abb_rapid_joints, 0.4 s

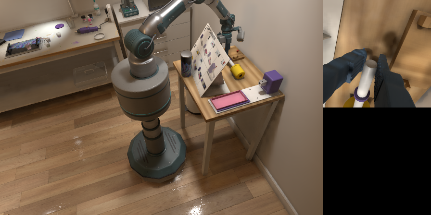R joints -14 62 76 -14 46 120, 666 112 881, -2 -19 -98, 100 -9 0, 19. Torso joints 303. Base. Camera -138 -992 1843, 16 64 -75, 93 -34 -10
MoveAbsJ [-13.9,62.3,76.2,-14.3,45.9,119.7], vmax, fine, tool0;
g_MoveTo 18.9;
Set_torso [302.5];
Set_base [0.0,0.0,0.0];

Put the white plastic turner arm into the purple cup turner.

MoveAbsJ [-15.3,63.0,74.3,-14.0,47.3,120.6], vmax, fine, tool0;
g_MoveTo 0.0;
Set_base [0.2,0.0,0.0];
